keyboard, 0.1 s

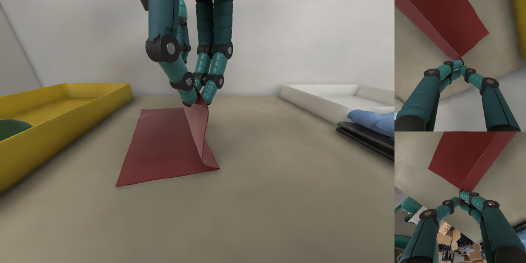R -3 34 164, 1 100 0, 64 -1 77, 0, tips 0 -10 147, 12 7 148, -12 7 149. L -65 23 430, 1 100 -1, -85 1 53, 0, tips 0 6 146, 12 -4 148, -12 -6 147. Base. Head 0 29. Camera 154, 0 48 88, 100 0 0

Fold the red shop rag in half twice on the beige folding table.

R> d8 r3 w2 L> d9 r2 w1
